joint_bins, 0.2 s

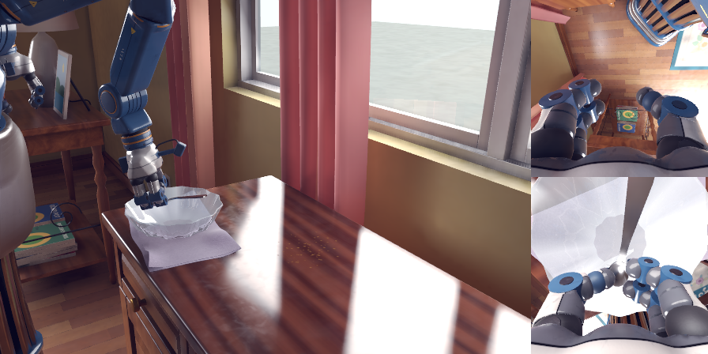R joints 85 45 35 141 48 -49 54, 235 -409 70, 1 -24 -97, -98 -20 4, 10, tips 0 -17 108, 15 16 109, -16 15 109. L joints -7 35 23 132 -65 32 41, 380 3 224, 9 -10 -99, -70 70 -13, 40, tips 0 32 116, 15 -31 118, -15 -30 118. Torso joints 248. Camera -658 -856 483, 91 22 -35, 23 -97 0

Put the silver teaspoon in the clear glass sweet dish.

128 128 128 127 128 129 127 0 128 128 128 128 128 128 128 128 128 128 128 128 128 128 128 128 89 128 128 128 128 128 128 128 128 128 128
